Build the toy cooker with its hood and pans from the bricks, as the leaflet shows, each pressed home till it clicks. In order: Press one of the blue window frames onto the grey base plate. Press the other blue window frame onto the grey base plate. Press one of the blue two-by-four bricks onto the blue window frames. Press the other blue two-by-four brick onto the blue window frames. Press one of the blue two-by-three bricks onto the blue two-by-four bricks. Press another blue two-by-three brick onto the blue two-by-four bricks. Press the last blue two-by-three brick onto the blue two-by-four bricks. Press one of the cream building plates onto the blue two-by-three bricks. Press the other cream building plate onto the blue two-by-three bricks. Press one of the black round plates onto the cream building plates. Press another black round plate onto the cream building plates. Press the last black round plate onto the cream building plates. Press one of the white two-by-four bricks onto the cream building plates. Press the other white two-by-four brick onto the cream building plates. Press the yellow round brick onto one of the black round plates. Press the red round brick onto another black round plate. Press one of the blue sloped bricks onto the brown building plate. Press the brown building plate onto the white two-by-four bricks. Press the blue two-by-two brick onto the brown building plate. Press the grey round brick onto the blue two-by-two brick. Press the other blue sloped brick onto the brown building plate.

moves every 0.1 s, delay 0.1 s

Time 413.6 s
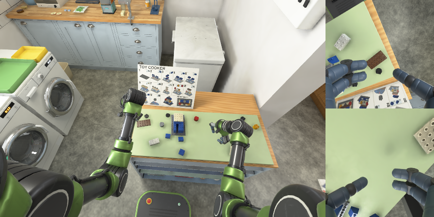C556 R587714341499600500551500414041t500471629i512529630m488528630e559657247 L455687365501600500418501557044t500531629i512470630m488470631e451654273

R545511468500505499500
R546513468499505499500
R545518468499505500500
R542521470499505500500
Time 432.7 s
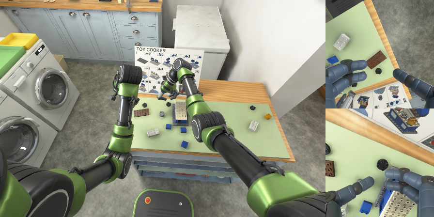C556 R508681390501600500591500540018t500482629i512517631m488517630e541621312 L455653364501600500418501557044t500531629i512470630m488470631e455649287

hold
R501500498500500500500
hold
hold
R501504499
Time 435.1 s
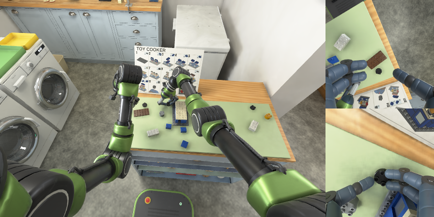C556 R508694390500600500591500541018t500482629i512517631m488517630e541617315 L455652364501600500418501557044t500531629i512470630m488470631e455649287

hold
hold
hold
R501498498
hold
hold
R501498498
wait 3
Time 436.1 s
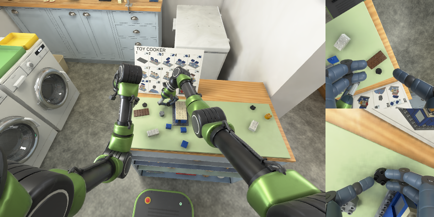C556 R509694390500600500591500541018t500482629i512517631m488517630e541617314 L455652364501600500418501557044t500531629i512470630m488470631e455649287

Rt500505500i500495500m500495500
hold
Rt500505500i500495500m500495500
Rt500501500i500499500m500499500
Rt500502498i500498498m500498498
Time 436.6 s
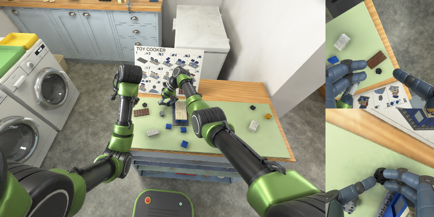C556 R509693390500600500591500541012t500485630i512514632m488514631e541618314 L455652364501600500418501557044t500531629i512470630m488470631e455649287

Rt500503498
Rt500504498i500496498m500497498
Rt500503499
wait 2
R501499498
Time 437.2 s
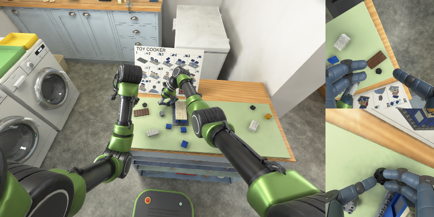C556 R509693390500600500591500541011t500486629i512514631m488514630e541617314 L455652364501600500418501557044t500531629i512470630m488470631e455649287

R501497498
R501494498
R501492498
hold
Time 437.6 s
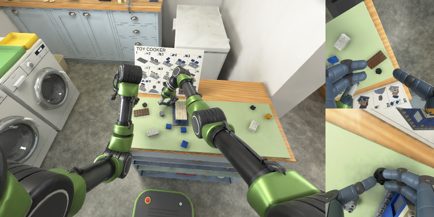C556 R509692390500600500591500541011t500486629i512514631m488514630e541618314 L455652364501600500418501557044t500531629i512470630m488470631e455649287

R501496498
hold
hold
hold
R500489498
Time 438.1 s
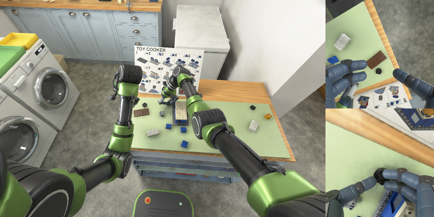C556 R509692390500600500591500541011t500486629i512514631m488514630e541619313 L455652364501600500418501557044t500531629i512470630m488470631e455649287

R500479498500501500500
R501465498500503500500
R503457496500507501500
R506462495500513501500
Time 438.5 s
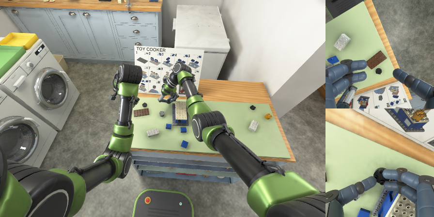C556 R509684390500600500592499540011t500486629i512514631m488514630e541621312 L455652364501600500418501557044t500531629i512470630m488470631e455649287

R508473494501519501500
R509485494501522501500
R509492494501524501500
R510496495501524501500
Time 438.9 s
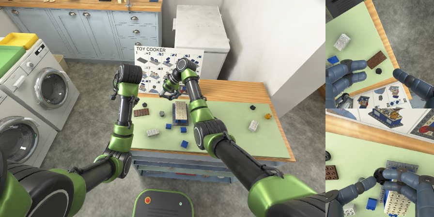C556 R511675389499600501598500519011t500486629i512514631m488514630e544627307 L455652364501600500418501557044t500531629i512470630m488470631e455649287

R510497495501524501500t500504497i500498499m500498499
R509498495501524501500
R508498495501524501500
R509498495501523502500
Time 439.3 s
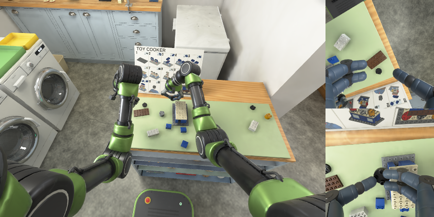C556 R514675387499600502600501491011t500486629i512514631m488514630e546634301 L455652364501600500418501557044t500531629i512470630m488470631e455649287

R510498495502523502500
R511499495502524502500
R510499494501524501500
R510500494501524502500
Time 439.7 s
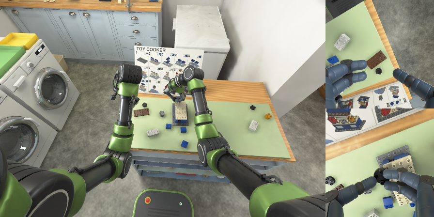C556 R518674386497600504593504464011t500486628i512514631m488514630e548639295 L455652364501600500418501557044t500531629i512470630m488470631e455649287

R510501494501524502500
R510504494501524502500
R509505495501523502500
R508506495501519501500
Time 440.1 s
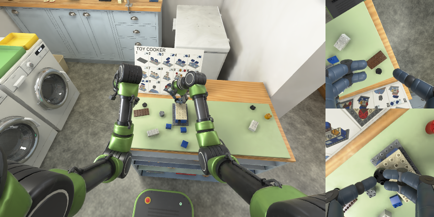C556 R521676384496600506578506437011t500486628i512514631m488514630e549644287 L455652365501600500418501557044t500531629i512470630m488470631e455649287

R506505496501515501500
hold
R501501498500505500500
R500500499500502500500
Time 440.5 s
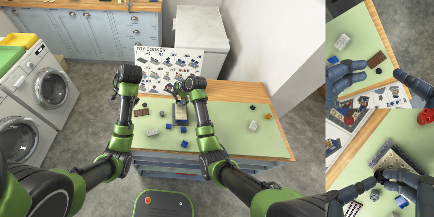C556 R523677383496600507568508428011t500486628i512514631m488514630e549646284 L455652365501600500418501557044t500531629i512470630m488470631e454649287

hold
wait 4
R500500500
hold
hold
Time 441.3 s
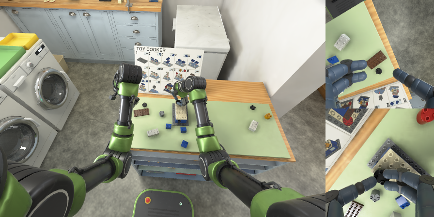C556 R522677384496600507568507427011t500486628i512514631m488514630e549646284 L455652365501600500418501557044t500531629i512470630m488470631e454649287

hold
hold
R500500501498500499500
R501501502497499498500
R500503502497499498500
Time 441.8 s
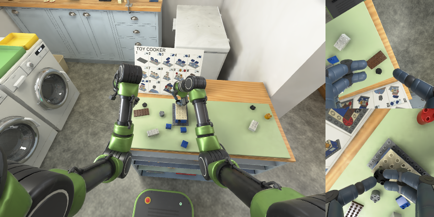C556 R522677384497600506568506427011t500486628i512514631m488514630e549645285 L455652365501600500418501557044t500531629i512470630m488470631e454649287

R500503501
R500503500
R500502499
hold
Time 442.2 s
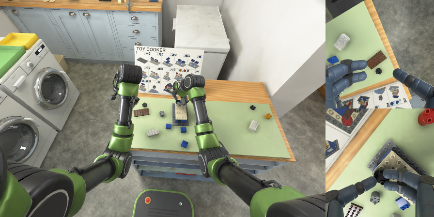C556 R523679385498600503569504427011t500486628i512514631m488514630e549644287 L455652364501600500418501557044t500531629i512470630m488470631e455649287

hold
hold
R500501499500501500500
R500502499
hold
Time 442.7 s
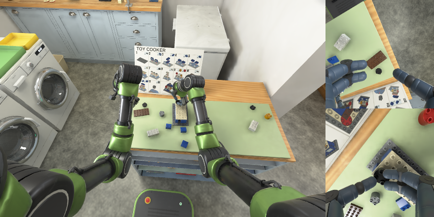C556 R522679385498600503568504427011t500486628i512514631m488514630e548644286 L455652365501600500418501557044t500531629i512470630m488470631e455649287

R499501499
R499501499
hold
R500501499
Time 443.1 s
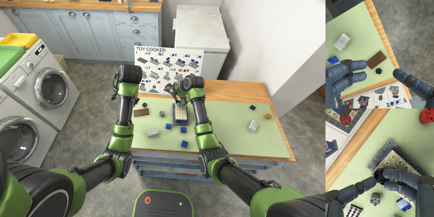C556 R522680385498600503568504427011t500486628i512514631m488514630e548644286 L455652365501600500418501557044t500531629i512470630m488470631e454649287

hold
hold
R500503499
R499505499499500499500
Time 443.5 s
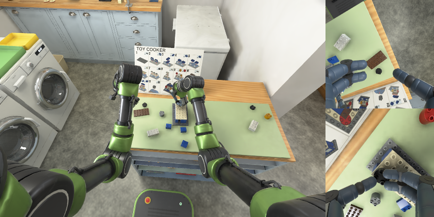C556 R522680385498600504568504427011t500486628i512514630m488514630e548644287 L455652365501600500418501557044t500531629i512470630m488470631e455649287

R499507499498500498500
R499509499497500498500
R499510499497500498500
R500510499497500498500
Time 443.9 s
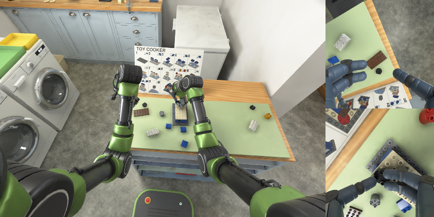C556 R522681385500600502568501427011t500486628i512515630m488515630e548644288 L455652365501600500418501557044t500531629i512470630m488470631e454649288

R500510499t500503500i500496500m500497500
hold
hold
hold
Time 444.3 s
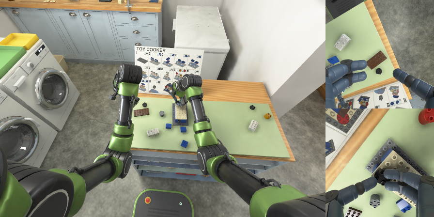C556 R522681386502600500568499427011t500487627i512515630m488515630e547643290 L455652365501600500418501557044t500531629i512470630m488470631e455649288

R500506498500500500500
R500503498500500501500t500502500i500497499
R500501498t500501500i500499500m500499500
R501500498t500499500i500501500m500501500
R501499498t500498500i500502500m500502500
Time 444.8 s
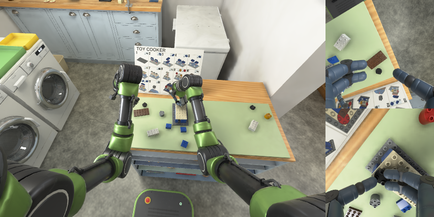C556 R522681385501600501568500427011t500487628i512515630m488515630e548643288 L455652365501600500418501557044t500531629i512470630m488470631e454649288

R501497498
R501494498m500501500
R501490498501501500500t500498500
R501485499t500498501
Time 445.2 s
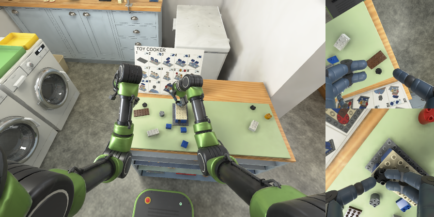C556 R522680384501600500568500427015t500485627i512517630m488517630e548643288 L455652365501600500418501557044t500531629i512470630m488470631e455649287

R501483500t500497501
R501486500
Rt500498501
hold
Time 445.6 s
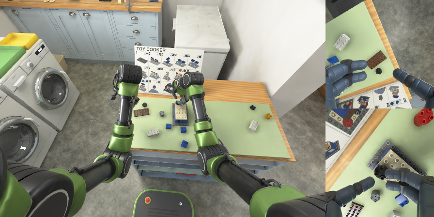C556 R523675385501600501568500426018t500482628i512517630m488517630e548643289 L455652365501600500418501557044t500531629i512470630m488470631e455649287

hold
hold
R509499499500501500500 L502501501500498500500t500492500i500508500m500508500
R520499499500503500500 L503503503500497500500t500488500i500512500m500512500
R535498498500507500500 L506506507500494500500t500491500i500508500m500508500
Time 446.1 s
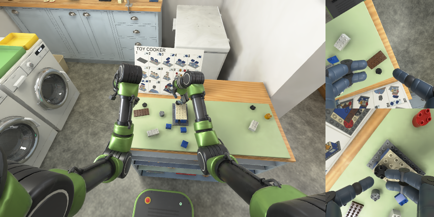C556 R524675385501600501567500426018t500482629i512517630m488517630e549643289 L455652365501600500417501556036t500527630i512474630m488474631e455649288

R546498497500509501500 L507508509500492500500t500496498i500503499m500503499
R553498497500510500500 L509510511500491500500t500497500i500503500m500503500
R556499498500511500500 L509511511500491500500t500496498i500503499m500503499
R556499498500511500500 L509512511500490500500t500492496i500506498m500507497
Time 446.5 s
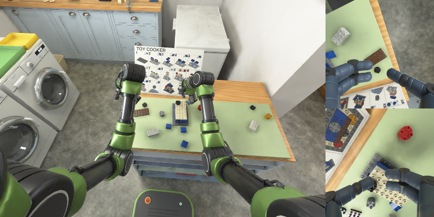C556 R539675384500600501560501420018t500482629i512517630m488517630e554644287 L457655368501600499412501548022t500520629i512481630m488481630e456647290

R556499499500511500500 L508512511501490500500t500499500i500501500m500501500
R556499500499511500500 L507513512501490500500t500497499i500503499m500503499
R556500500500511500500 L507513512500490500500t500503503i500499502m500499502
R556501499500511500500 L507513513500490500500
